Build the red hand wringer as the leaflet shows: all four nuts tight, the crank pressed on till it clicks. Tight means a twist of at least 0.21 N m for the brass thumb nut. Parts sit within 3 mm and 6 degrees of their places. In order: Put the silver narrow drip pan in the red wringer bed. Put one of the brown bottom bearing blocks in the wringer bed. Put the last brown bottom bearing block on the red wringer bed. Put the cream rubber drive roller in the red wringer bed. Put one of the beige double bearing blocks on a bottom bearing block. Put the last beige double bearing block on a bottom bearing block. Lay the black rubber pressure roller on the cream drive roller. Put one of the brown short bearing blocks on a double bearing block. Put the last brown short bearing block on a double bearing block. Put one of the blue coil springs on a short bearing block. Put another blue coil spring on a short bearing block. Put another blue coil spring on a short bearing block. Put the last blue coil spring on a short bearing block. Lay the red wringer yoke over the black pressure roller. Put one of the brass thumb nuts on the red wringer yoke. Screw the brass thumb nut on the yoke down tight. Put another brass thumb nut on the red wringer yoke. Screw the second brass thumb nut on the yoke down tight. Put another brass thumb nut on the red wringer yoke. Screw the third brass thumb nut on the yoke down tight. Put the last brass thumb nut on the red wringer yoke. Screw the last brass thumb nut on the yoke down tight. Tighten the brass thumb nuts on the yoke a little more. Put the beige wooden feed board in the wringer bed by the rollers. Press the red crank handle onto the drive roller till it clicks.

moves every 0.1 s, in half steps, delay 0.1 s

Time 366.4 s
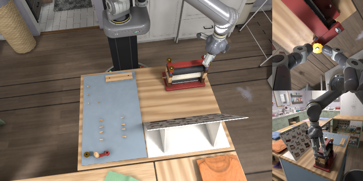C557 R588714431499600500568501573019t500478675i530607670m500520677r470607670e504609469

R502500499500602500500t500517494i500492504m500476490r500493504
R502502499502602499500t500516494i500495502m500478491
R498508501502602499500t500510497m500486495
R495510498502602499500t500504499i500497501m500491497r500498500
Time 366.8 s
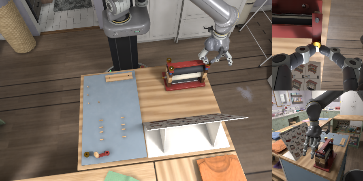C557 R589712430500600500600500502006t500484672i530598675m500513675r470599675e507607473

R496510500500604500500t500501501i500497501m500495499r500498500
R496510502500602500500t500498501i500497501m500500501r500497501
R496512502502602499500t500496502i500501500m500502501r500499500
R496512502503602501500t500495502i500506497m500504501r500505498
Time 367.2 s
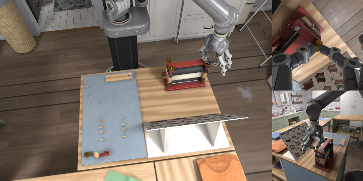C557 R588712429500600500571499430006t500485673i530595676m500514675r470596675e509606478

R500512504501602502500t500494503i500511495m500505502r500510495
R500512504500602500500i500513493m500506502r500514493
R500512504500602500500i500512493m500504502r500513492
R501512502501602502500i500510493r500511493
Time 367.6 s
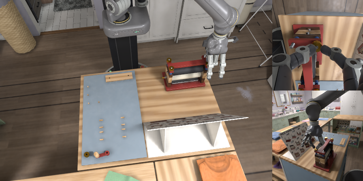C557 R587712430501600500499500400010t500485673i530606671m500518677r470605671e512606482

R502512504500602500500t500491503i500515488m500502501r500514489
R502512504500602500500t500490504i500513490r500512490
R500512504500602500500t500488505
R502512504501602502500t500487505
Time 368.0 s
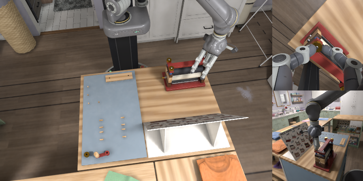C557 R587712430501600500428501431012t500484673i530622659m500520678r470621660e515606487

R502512504501602502500t500486505
R503514503501596502500t500485505
R501510502500562500500
R498504501500522500500t500501500m500498500
